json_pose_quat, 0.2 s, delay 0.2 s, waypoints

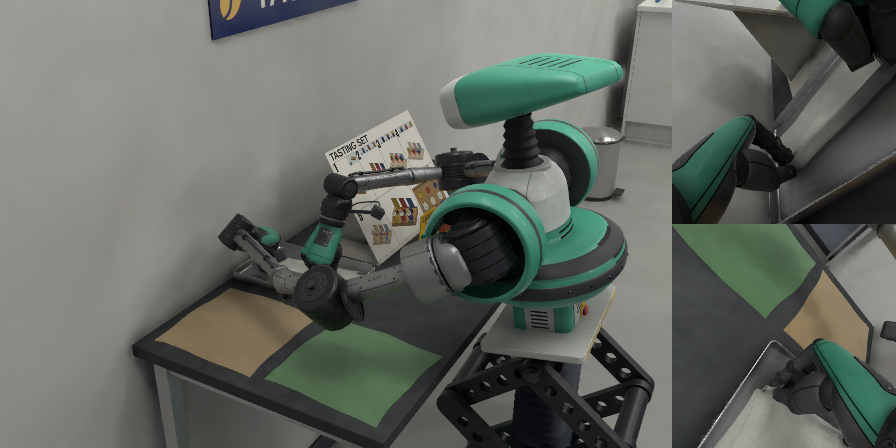R 474 5 851, 9 -25 -96, 2 97 -25, 0, tips 15 41 125, 25 50 126, 4 48 126, -10 43 56, -22 42 51. L 656 -1 849, 30 -24 -92, 3 97 -24, 0, tips 16 -38 125, 23 -50 126, 8 -49 126, -10 -42 56, -22 -42 51. Base. Camera -283 1263 1676, 46 -78 -42, -87 -49 -3
{"right": {"position": [0.474, 0.005, 0.851], "rotation": [0.047, 0.005, 0.991, -0.125], "gripper": 0.000, "thumb": [0.015, 0.041, 0.125], "index": [0.025, 0.050, 0.126], "middle": [0.004, 0.048, 0.126], "ring": [-0.010, 0.043, 0.056], "little": [-0.022, 0.042, 0.051]}, "left": {"position": [0.656, -0.001, 0.849], "rotation": [0.154, -0.006, 0.980, -0.123], "gripper": 0.000, "thumb": [0.016, -0.038, 0.125], "index": [0.023, -0.050, 0.126], "middle": [0.008, -0.049, 0.126], "ring": [-0.010, -0.042, 0.056], "little": [-0.022, -0.042, 0.051]}, "base": [0.000, 0.000, 0.000]}

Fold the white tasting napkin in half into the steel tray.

{"right": {"position": [0.474, 0.010, 0.844], "rotation": [0.049, 0.005, 0.991, -0.127], "thumb": [0.017, 0.065, 0.114], "index": [0.021, 0.038, 0.121], "middle": [0.005, 0.037, 0.120], "little": [-0.021, 0.041, 0.051]}, "left": {"position": [0.656, 0.005, 0.840], "rotation": [0.154, -0.007, 0.979, -0.132], "thumb": [0.018, -0.063, 0.115], "index": [0.020, -0.036, 0.120], "middle": [0.004, -0.036, 0.119], "little": [-0.021, -0.041, 0.052]}}
